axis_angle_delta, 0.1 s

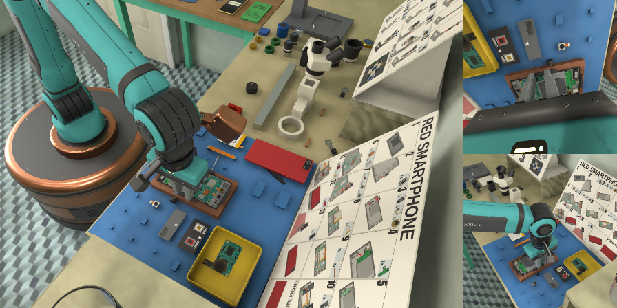R 750 -182 55, 1 0 -100, -100 -6 -1, 19. Camera 1005 -427 639, -30 53 -80, 86 52 2

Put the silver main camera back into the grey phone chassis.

position: -3.9 -3.4 -0.7; rotation: -0.59 0.80 -0.10 0.3
